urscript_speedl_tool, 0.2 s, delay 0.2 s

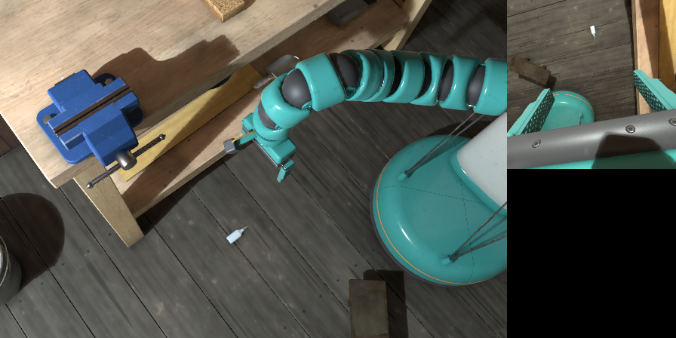R 102 962 399, 0 100 0, -63 0 77, 110. Camera 1732, 8 93 36, 100 -8 0

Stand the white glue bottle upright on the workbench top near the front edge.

speedl(in_tool([-0.001, 0.000, 0.081, 0.00, 0.00, 0.00]), a=5)
rq_move(0)
